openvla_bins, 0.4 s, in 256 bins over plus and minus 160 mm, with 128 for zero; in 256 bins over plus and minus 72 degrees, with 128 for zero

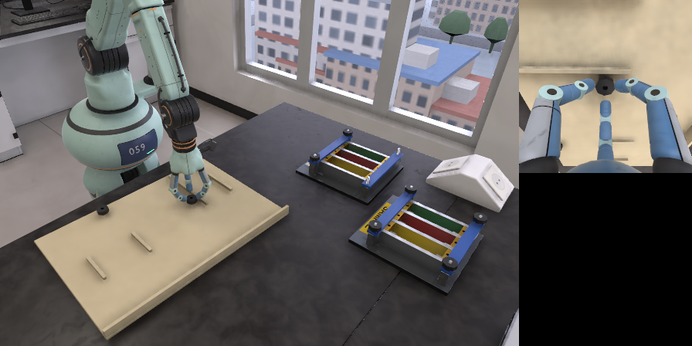R -191 56 1113, 0 82 58, 27 56 -79, 32, tips 0 -26 146, 20 12 146, -20 12 146. Base. Camera 733, 0 -82 -58

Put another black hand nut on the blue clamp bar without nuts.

128 136 134 128 129 129 71 128 128 128 128 128 128 128 128 128 128 128 128
